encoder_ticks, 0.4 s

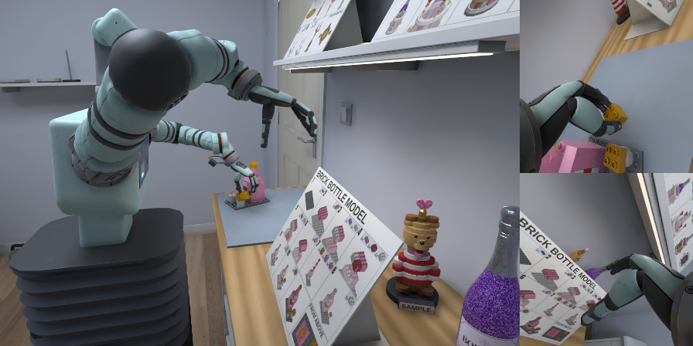R joints 122 87 -80 135 -148 124 -142, 413 -265 383, 16 -27 -95, 93 -27 23, 81, tips 13 -10 103, 18 89 104, 3 89 105. L joints 30 76 -35 134 70 -69 57, 401 226 94, 1 0 -100, -88 47 -1, 27, tips 13 -19 105, 17 -58 105, 4 -58 105. Torso joints 269. Base. Camera 228 -883 504, 19 94 -29, 98 -20 -2
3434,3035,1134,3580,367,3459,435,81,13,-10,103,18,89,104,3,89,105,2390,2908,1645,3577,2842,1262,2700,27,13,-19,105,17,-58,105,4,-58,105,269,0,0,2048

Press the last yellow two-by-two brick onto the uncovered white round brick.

3434,3035,1134,3580,367,3459,435,81,13,-10,103,18,89,104,3,89,105,2349,3006,1665,3554,2987,1434,2373,12,14,-33,101,17,-51,103,4,-54,104,269,0,0,2048
